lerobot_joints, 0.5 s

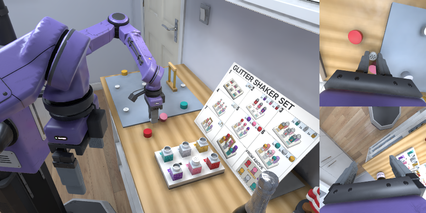R joints 169 65 48 124 -3 -128 98, 334 -260 323, 0 0 -100, 0 100 0, 94. L joints 110 64 58 127 -66 -88 110, 397 232 39, 0 0 -100, -41 91 0, 24. Torso joints 730. Base. Camera 490 -527 654, -7 81 -59, 100 9 1
{"right_j1.pos": 168.8, "right_j2.pos": 65.2, "right_j3.pos": 48.4, "right_j4.pos": 123.9, "right_j5.pos": -3.0, "right_j6.pos": -128.4, "right_j7.pos": 97.6, "right_grip.pos": 100, "left_j1.pos": 110.0, "left_j2.pos": 64.5, "left_j3.pos": 58.1, "left_j4.pos": 127.3, "left_j5.pos": -65.7, "left_j6.pos": -88.0, "left_j7.pos": 110.5, "left_grip.pos": 25, "t1.pos": 729.7, "forward.pos": 0.0, "left.pos": 0.0, "turn_left.pos": 0.0}

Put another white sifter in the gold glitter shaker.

{"right_j1.pos": 168.8, "right_j2.pos": 65.3, "right_j3.pos": 48.4, "right_j4.pos": 124.0, "right_j5.pos": -3.1, "right_j6.pos": -128.4, "right_j7.pos": 97.7, "right_grip.pos": 100, "left_j1.pos": 110.9, "left_j2.pos": 38.8, "left_j3.pos": 66.5, "left_j4.pos": 99.9, "left_j5.pos": -47.6, "left_j6.pos": -92.9, "left_j7.pos": 107.9, "left_grip.pos": 15, "t1.pos": 730.1, "forward.pos": 0.0, "left.pos": 0.0, "turn_left.pos": 0.0}
